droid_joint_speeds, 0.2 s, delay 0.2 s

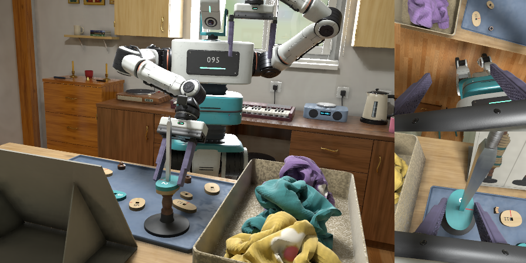R joints 94 14 -107 67 -116 70 -95, 691 -136 142, 53 -22 -82, -39 -92 0, 58. L joints 126 31 -69 105 -46 115 -89, 280 120 455, 0 0 -100, 0 -100 0, 128. Torso joints 402. Base. Camera 1606 -98 514, -97 3 -25, 2 100 4

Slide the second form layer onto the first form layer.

[0.00, 0.00, 0.00, 0.00, 0.00, 0.00, 0.00, 0.43, 0.00, 0.00, 0.00, 0.00, 0.00, 0.00, 0.00, 0.00, 0.000, 0.000, 0.000, 0.00]
